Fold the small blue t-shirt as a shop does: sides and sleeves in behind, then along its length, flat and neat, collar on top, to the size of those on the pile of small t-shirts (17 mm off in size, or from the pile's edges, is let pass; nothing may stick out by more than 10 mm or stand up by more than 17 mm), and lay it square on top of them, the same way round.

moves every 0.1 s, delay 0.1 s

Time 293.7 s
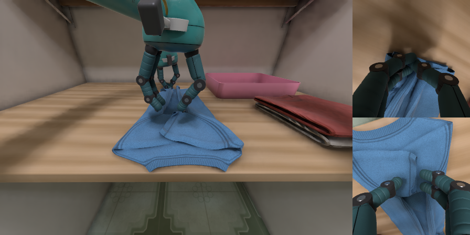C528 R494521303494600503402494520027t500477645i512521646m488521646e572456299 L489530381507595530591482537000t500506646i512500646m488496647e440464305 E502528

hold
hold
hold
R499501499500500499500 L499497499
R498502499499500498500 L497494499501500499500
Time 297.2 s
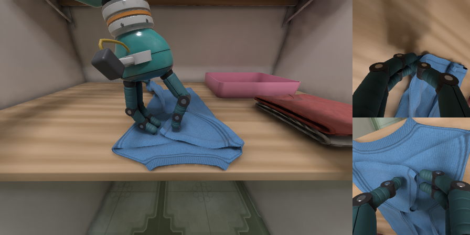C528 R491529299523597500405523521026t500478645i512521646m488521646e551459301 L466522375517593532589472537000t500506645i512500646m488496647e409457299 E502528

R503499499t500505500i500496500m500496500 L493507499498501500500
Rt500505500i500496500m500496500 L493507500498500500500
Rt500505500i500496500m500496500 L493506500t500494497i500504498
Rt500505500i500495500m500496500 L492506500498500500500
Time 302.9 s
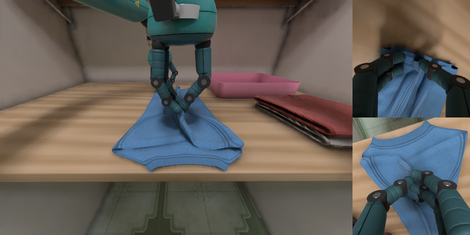C528 R500518298502600500402502519000t500496646i512507648m488503646e574454298 L485529379513594531590476536028t500524645i512480646m488478646e430463304 E502528

R508494500500500503500 L500495499502500500500
R508493500500499503500 L500492499503499500500
R509493501500499503500 L501489498503499500500
R509493501499499503500 L501488497503500500500
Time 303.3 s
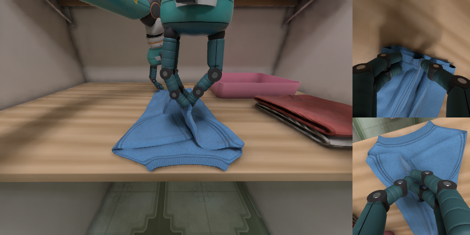C528 R503515298497600500402497519000t500496646i512507648m488503646e579453297 L485527378513593534590475536029t500524645i512478647m488478647e428461304 E502528

R509493500499499503500 L501489497503500500500
R509493500500499503500 L502489497503500500500
R510493500500499503500 L502490496501501500500
R512493500500498504500 L502492493498503501500
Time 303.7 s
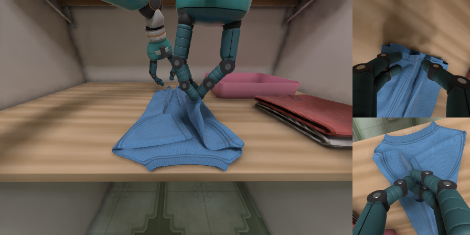C528 R507512299492600499402492517000t500496646i512507648m488503646e587453294 L486521377513592538590473535029t500524645i512478647m488478647e425457303 E502528

R513492500500498504500 L502494486497505502500
R513492501500498503500 L503495479496506502500e493490498
R513492501500499503500 L503495473496505501500
R514493500500499504500e518496488 L503494468496505501500
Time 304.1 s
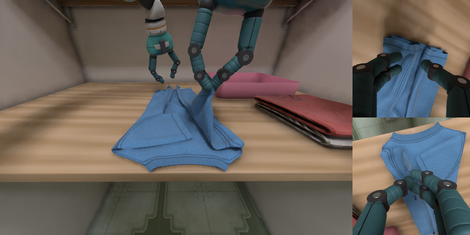C528 R513508299487599499402487514000t500496646i512507648m488503646e596452289 L487519370513593533593476530029t500524645i512478647m488478647e422454303 E502528

R514493500501498504500 L504494465495506502500
R513495501501498503500 L505495463495506502500
R512497501500498503500 L505497461496505502500
R511498501500498503500 L506497461496505501500
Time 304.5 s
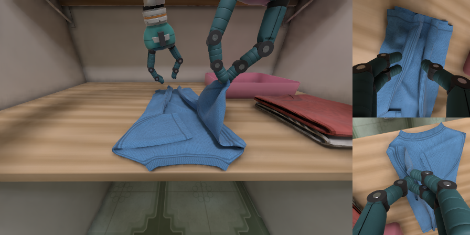C528 R518506299482598500402482512000t500496646i512507648m488503646e602451285 L489517356513595527595480524029t500524645i512478647m488477647e418451301 E502528

R510498501500499503500 L506499463495505501500
R509499501500499503500 L505500465495505501500
R509500501 L505500468495505501500
R509501500500499502500 L505500471495505501500
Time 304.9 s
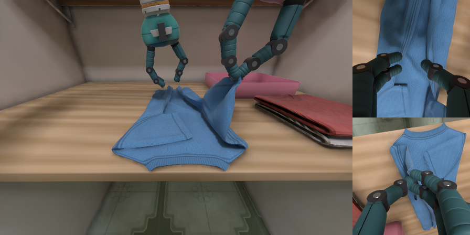C528 R522505300477597500403477510000t500496646i512507648m488503646e608451281 L491516339514597520597483518029t500524645i512478647m488477647e414449300 E502528

R508501500 L505500472496505500500
R507501500500500502500 L505500473496505500500e500495499
R507500500500500502500 L505501475496504501500
R507500501500499502500 L507502476496504501500
